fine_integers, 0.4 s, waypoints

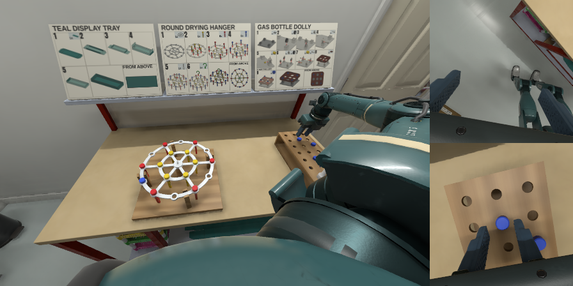R 284 -764 955, 18 -10 -98, -51 -86 0, 35. L 406 398 1162, 0 0 -100, 0 -100 0, 110. Base. Head -37 42. Camera 96 -51 1412, 59 -45 -67, -61 -79 0
28381,-76424,95536,29610,-8182,3081,3546,40570,39808,116185,-31415,-23,-9,11000,0,0,0,-6529,7279

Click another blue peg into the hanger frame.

28773,-76934,92520,29606,-8179,3074,3546,40577,39806,116181,-31414,-21,-7,11000,-15,-13,-1,-6519,7281
